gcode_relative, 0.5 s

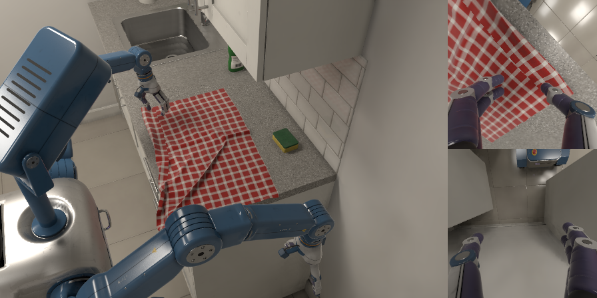R 659 -225 1014, 0 0 -100, 0 100 0, 126, tips 0 -75 146, 12 74 147, -12 74 147. L 474 620 989, 10 -13 -99, -63 76 -16, 60, tips 0 39 145, 12 -38 147, -12 -38 146. Camera 253 -686 2095, 25 65 -72, 93 -38 -2

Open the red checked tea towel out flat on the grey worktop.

T2 G91 G1 X-16.5 Y78.2 Z-23.8 A-0.6 B-8.6 C-11.7 S60.4
